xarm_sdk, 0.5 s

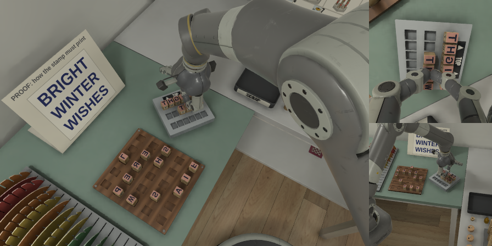R 690 -10 67, 7 0 -100, 99 -8 7, 0, tips 0 -12 176, 30 125 157, 0 8 178, -30 124 157. Camera 310 263 749, 40 -28 -87, -51 -86 5
arm.set_servo_cartesian([690.2, -9.6, 67.0, 176.0, -0.2, 85.3])
arm.set_gripper_position(0)
arm.move_thumb(0.0, -11.9, 176.0)
arm.move_index(30.3, 124.6, 156.6)
arm.move_middle(0.0, 8.1, 178.1)
arm.move_ring(-30.3, 124.2, 157.5)

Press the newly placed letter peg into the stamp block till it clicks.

arm.set_servo_cartesian([690.9, -9.8, 53.1, 176.1, -0.3, 85.3])
arm.move_thumb(0.0, 16.0, 160.5)
arm.move_index(30.3, 111.0, 167.4)
arm.move_middle(0.0, -33.0, 151.5)
arm.move_ring(-30.3, 110.1, 168.7)
